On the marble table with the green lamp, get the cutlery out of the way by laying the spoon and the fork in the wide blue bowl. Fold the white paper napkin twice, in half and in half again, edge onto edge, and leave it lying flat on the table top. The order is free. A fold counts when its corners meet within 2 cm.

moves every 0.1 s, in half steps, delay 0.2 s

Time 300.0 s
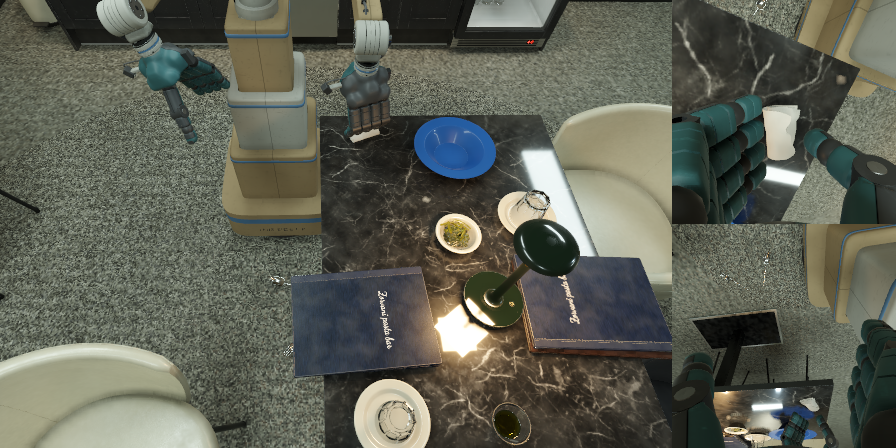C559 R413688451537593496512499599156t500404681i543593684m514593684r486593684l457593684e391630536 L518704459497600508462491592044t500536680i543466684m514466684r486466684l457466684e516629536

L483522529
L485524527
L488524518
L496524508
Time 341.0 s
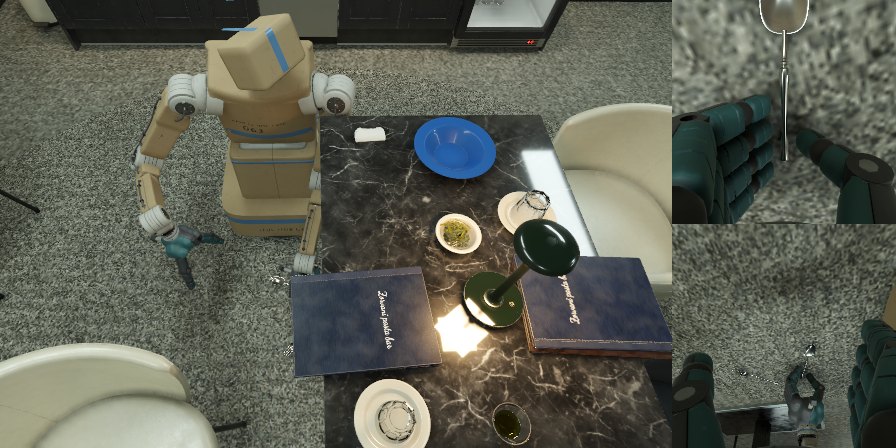C559 R380838412530595492523501597156t500404681i543593684m514593684r486593684l457593684e331790492 L476901407500600500531500595025t500527680i543476683m514476683r486476683l457476683e493806483

L502498503
L501494502t500498500i500503500m500503500r500503500l500503500
L501494502t500495500i500505500m500505500r500505500l500505500
Li500505500m500505500r500505500l500505500
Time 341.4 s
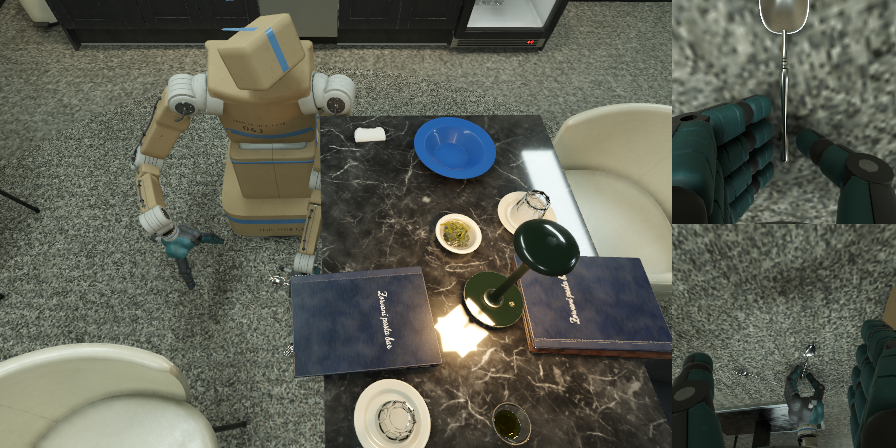C559 R380838412530595492523501597156t500404681i543593684m514593684r486593684l457593684e331790492 L477901407500600500531500595025t500527680i543476684m514476684r486476684l457476684e493806484

Lt500495500i500505500m500505500r500505500l500505500
Lt500495500i500505500m500505500r500505500l500505500
Li500505500m500505500r500505500l500505500
Lt500495500i500505500m500505500r500505500l500505500
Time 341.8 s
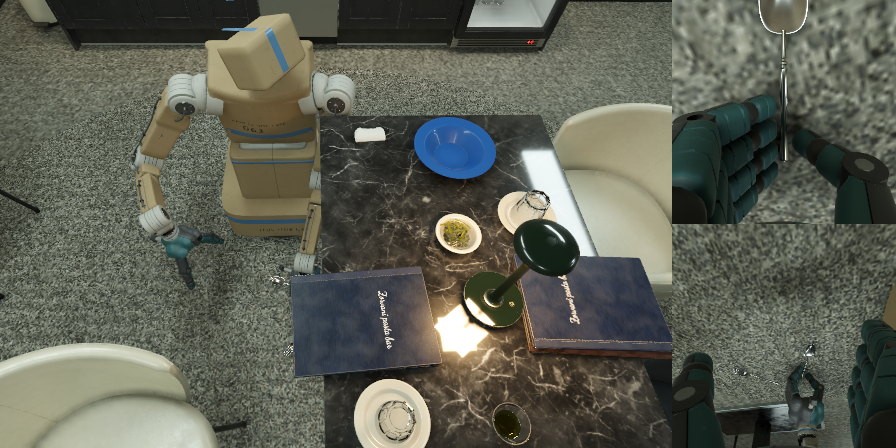C559 R380838412530595492523501597156t500404681i543593684m514593684r486593684l457593684e331790492 L477900407500600500531500595014t500523680i543482684m514482684r486482684l457482684e493806484

Lt500496500i500505500m500505500r500505500l500505500
Lt500496500i500505500m500505500r500505500l500505500
Lt500496500i500505500m500505500r500505500l500505500
Lt500496500i500504500m500504500r500504500l500504500
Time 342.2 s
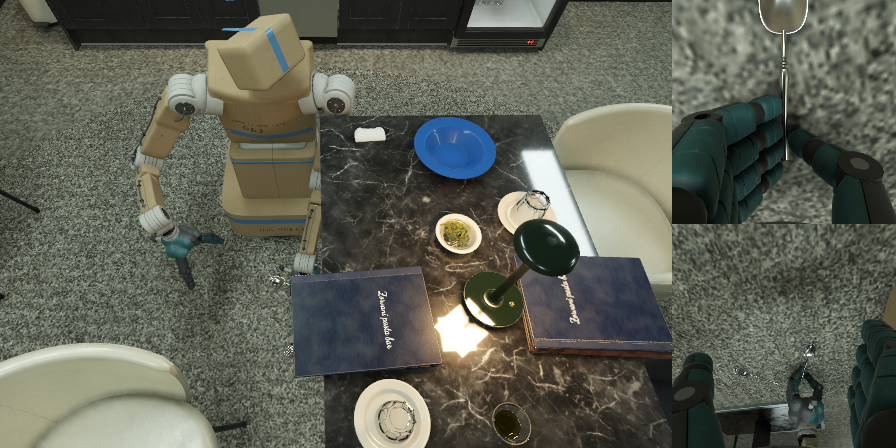C559 R380838412530595492523501597156t500404681i543593684m514593684r486593684l457593684e331790492 L477900407500600500531500595004t500518680i543488684m514488684r486488684l457488684e493806484

Lt500499500i500501500m500501500r500501500l500501500
Lt500496498i500501499m500501499r500501499l500501499
hold
Lt500495498i500503499m500503499r500503499l500503499
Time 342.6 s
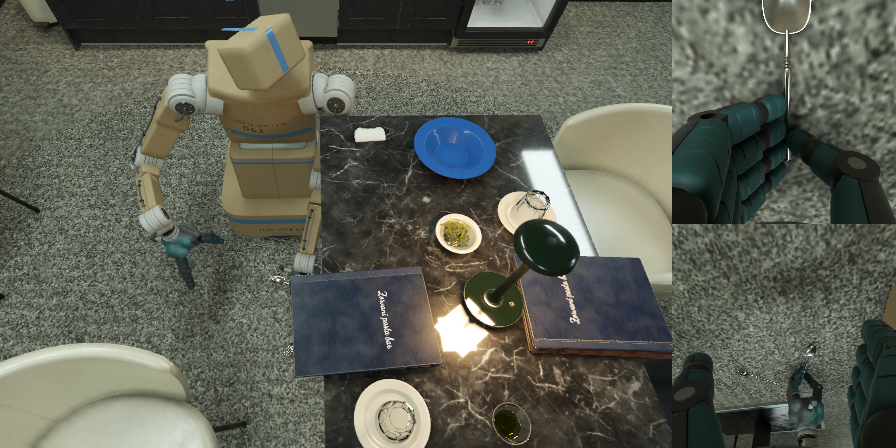C559 R380838412530595492523501597156t500404681i543593684m514593684r486593684l457593684e331790492 L477900407500600500530500595000t500516681i543491684m514491684r486491684l457491684e493806484

hold
hold
L511498505500496500500
L521498510500490500500
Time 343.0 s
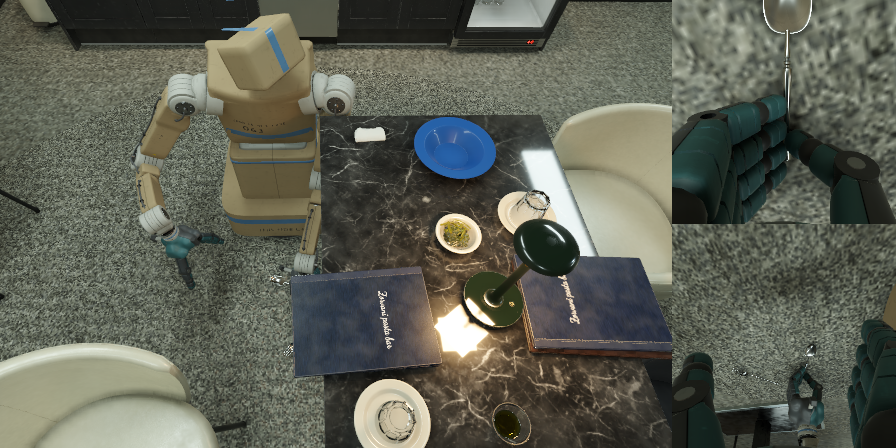C559 R380838412530595492523501597156t500404681i543593684m514593684r486593684l457593684e331790492 L477900407500600500530500595000t500514679i543492683m514492683r486492683l457492683e493806484

L537498515500484500500
L547498519500478500500
L551500521500476500500
L551500521500476500500
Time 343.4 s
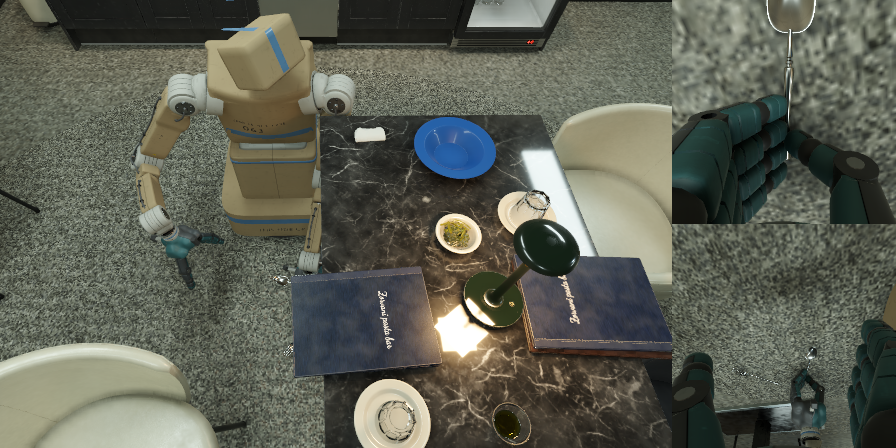C559 R380838412530595492523501597156t500404681i543593684m514593684r486593684l457593684e331790492 L482900409500600500522500598000t500514679i543493683m514493683r486493683l457493683e495807486

L550500524500476500500
L551500525500476500500t500498500
L548500527500476500500
L548498527500476500500
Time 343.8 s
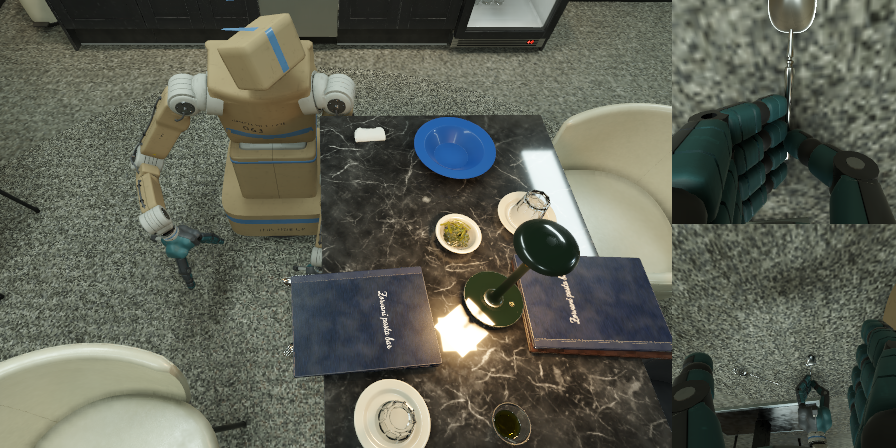C559 R380838412530595492523501597156t500404681i543593684m514593684r486593684l457593684e331790492 L493900414499600500504500600000t500513679i543493683m514493683r486493683l457493683e502808492

L547500529500474500500
L546500531500474500500
L546500531501474497500
L547500533502474499500
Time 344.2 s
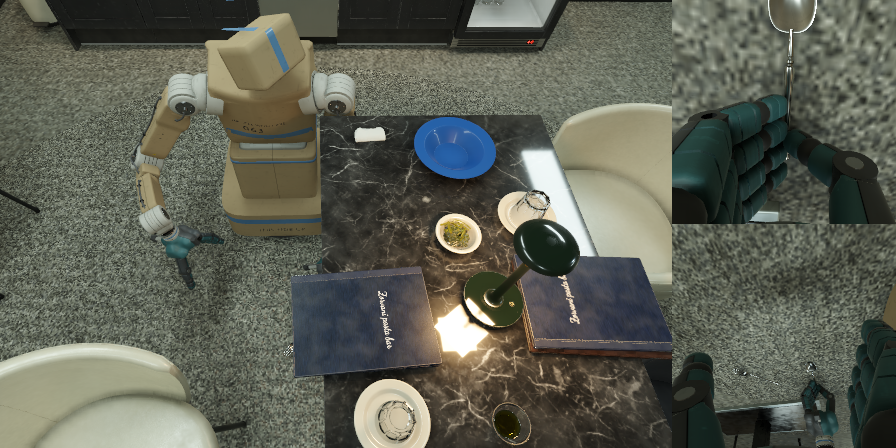C559 R380838412530595492523501597156t500404681i543593684m514593684r486593684l457593684e331790492 L503900419499600500485500599000t500513680i543493683m514493683r486493683l457493683e510809498

L547500533500476500500
L546500534500476500500
L546500534500474500500
L543500531500476500500
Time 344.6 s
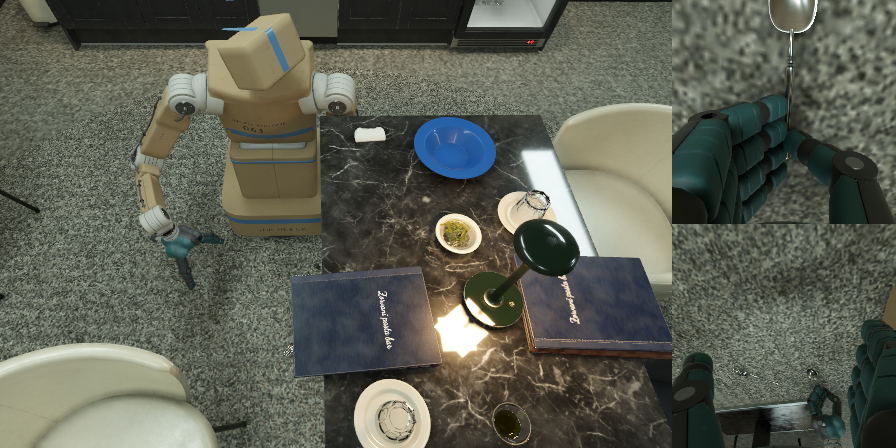C559 R380838412530595492523501597156t500404681i543593684m514593684r486593684l457593684e331790492 L513900426500600500468500595000t500513680i543493683m514493683r486493683l457493683e516808504

L535500527500482500500
L526500521502486499500
L515500511
hold
